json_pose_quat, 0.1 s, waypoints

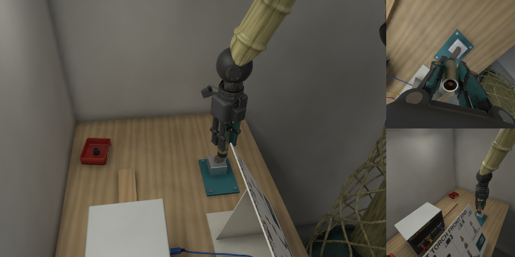R 589 -354 169, 1 0 -100, -100 -2 -1, 27. Base. Camera 1077 176 785, -45 -63 -63, -83 56 4
{"arm": {"position": [0.589, -0.354, 0.169], "rotation": [0.003, -0.713, 0.701, -0.003], "gripper": 0.027}, "base": [0.000, 0.000, 0.000]}

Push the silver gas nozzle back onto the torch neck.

{"arm": {"position": [0.589, -0.354, 0.168], "rotation": [0.001, -0.714, 0.700, -0.001], "gripper": 0.041}}
